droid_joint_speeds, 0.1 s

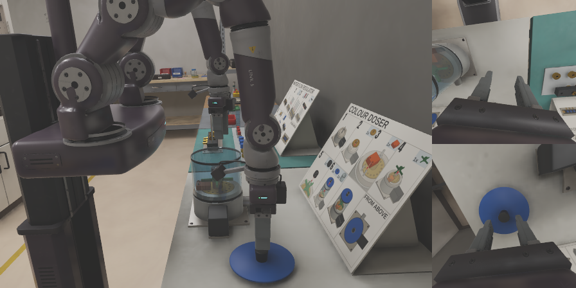R joints 7 39 23 111 -2 7 2, 381 -226 69, -1 0 -100, 10 99 0, 50. L joints 8 7 33 126 4 14 -29, 308 221 172, 1 -1 -100, 29 96 -1, 50. Torso joints 830. Base. Camera 306 -812 443, -2 96 -29, 100 0 -5

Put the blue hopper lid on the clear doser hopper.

[0.00, 0.00, 0.00, 0.00, 0.00, 0.00, 0.00, 0.47, 0.35, 0.11, 0.02, -0.06, 0.08, -0.08, 0.34, 0.47, -0.001, 0.000, 0.000, 0.00]
